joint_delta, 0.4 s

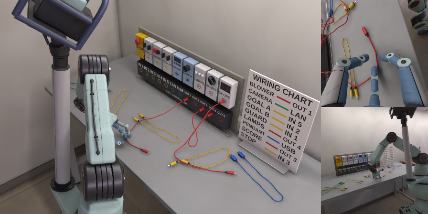R joints -73 44 100 132 -71 155, 232 366 31, 46 -51 -72, -49 53 -69, 31, tips 0 -23 147, 21 12 147, -20 12 146. Torso joints 230. Base. Camera -272 -687 1044, 45 67 -59, 83 -56 -1

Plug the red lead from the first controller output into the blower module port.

R522490500516453522490t500505498i493495497m507496497
